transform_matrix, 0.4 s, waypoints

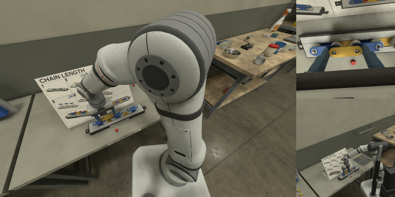R 311 351 929, 0 0 -100, 39 -92 0, 74. Base. Camera 0 144 1434, 64 -5 -77, -8 -100 0
matrix: 0.923 0.385 0.005 0.311 0.385 -0.923 -0.003 0.351 0.003 0.004 -1.000 0.929; gripper: 0.074
base: 0.000 0.000 0.000

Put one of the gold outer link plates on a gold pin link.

matrix: 0.926 0.376 0.005 0.311 0.376 -0.926 -0.003 0.351 0.004 0.004 -1.000 0.921; gripper: 0.066
base: 0.001 0.000 0.000
